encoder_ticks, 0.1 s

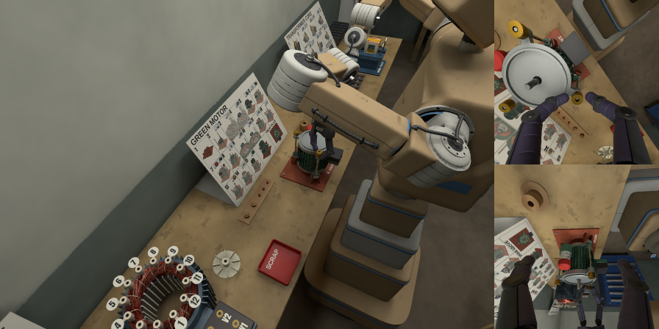R joints 108 45 -112 131 -42 3 1, 312 -117 181, 5 54 -84, -100 9 0, 126, tips 0 -75 146, 0 74 147. L joints 115 9 -106 124 -67 13 168, 279 108 173, 0 0 -100, -81 59 0, 25, tips 0 22 146, 0 -20 146. Torso joints 541. Base. Camera 124 745 862, 38 -54 -76, -87 -48 -9
3274,2562,772,3540,1572,2077,2057,126,0,-75,146,0,74,147,3358,2153,840,3458,1288,2197,3956,25,0,22,146,0,-20,146,541,0,0,2048

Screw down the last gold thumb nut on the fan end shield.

3274,2562,772,3540,1572,2078,2057,126,0,-75,146,0,74,147,3354,2154,838,3457,1287,2193,3963,26,0,22,146,0,-21,147,541,0,0,2048
